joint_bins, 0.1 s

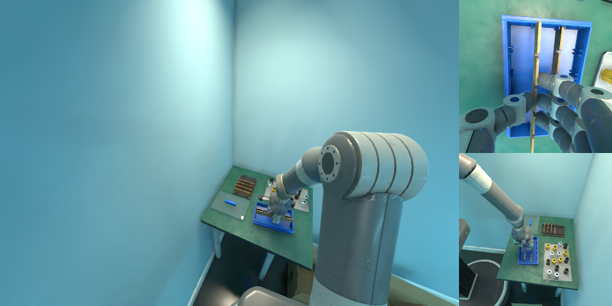R joints -13 25 0 124 -9 28 4, 515 96 882, 11 1 -99, 99 5 11, 0, tips 0 -12 175, 30 10 178, 0 9 178, -30 9 178. Torso joints 755. Base. Camera 22 184 1637, 75 25 -62, 32 -95 0

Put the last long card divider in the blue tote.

128 129 128 128 128 127 128 0 128 128 128 128 128 128 128 128 128 128 128 128 128 128 128 128
